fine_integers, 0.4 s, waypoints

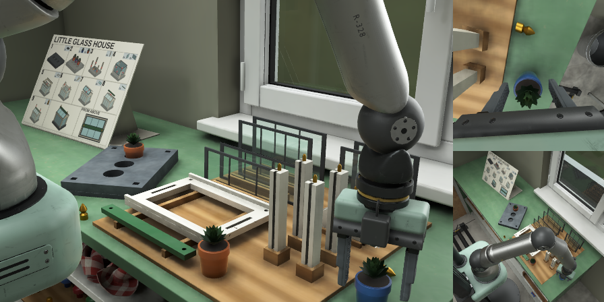R 436 -292 821, 0 0 -100, 34 -94 0, 71. Camera -117 -582 1209, 66 68 -32, 72 -69 0
43638,-29197,82079,-30929,-5458,31,7129

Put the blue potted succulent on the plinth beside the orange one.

43642,-29176,81958,-30943,-5464,11,3129
